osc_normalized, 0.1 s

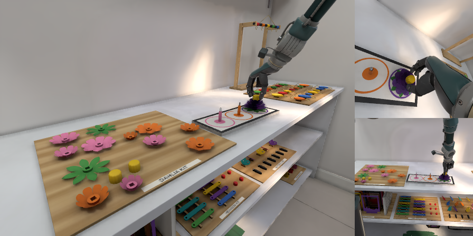R 265 -656 79, -1 0 -100, 85 -53 -1, 33, tips 15 22 125, 24 71 126, 6 71 125, -10 40 66, -21 39 60. Base. Camera 100 158 261, 54 -77 -35, -82 -57 -2

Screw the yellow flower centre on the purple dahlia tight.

[0.000, 0.000, 0.000, 0.000, 0.000, 0.000, 0.31, 0.000, 0.000, 0.000, 0.000, 0.000, 0.000, 0.000, 0.000, 0.000, 0.000, 0.000, 0.000, 0.000, 0.000, 0.000, 0.000, 0.000, 0.000]
